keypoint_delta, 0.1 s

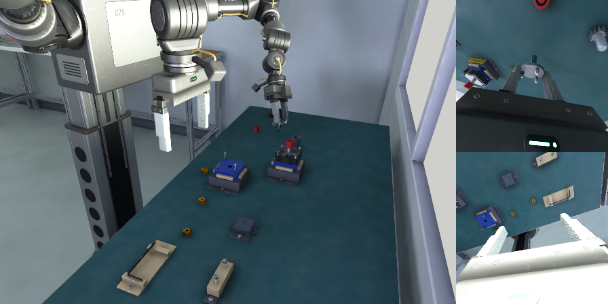R -79 260 570, 0 100 0, -50 0 -86, 110. L 198 447 1098, 14 88 -45, 68 25 69, 44. Base. Camera 515, 0 47 88, 100 -1 0

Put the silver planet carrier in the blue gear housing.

R500500500 L495496498516487486508512521 B500500500
